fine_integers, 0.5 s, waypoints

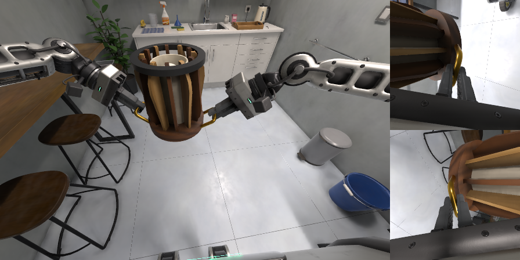R 414 -91 224, 16 73 -67, 14 65 74, 9. L 466 137 224, -17 -72 -67, 15 66 -74, 9. Base. Head -5 48. Camera 120 -7 485, 67 -6 -74, -9 -100 0
41432,-9066,22370,2952,27783,12362,950,46594,13721,22420,-3087,-27741,12260,950,0,0,0,-884,8360

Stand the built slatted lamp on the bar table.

41281,-9127,22606,2971,27750,12390,17,46448,13782,22703,-3140,-27717,12313,0,5566,0,1,-881,8355
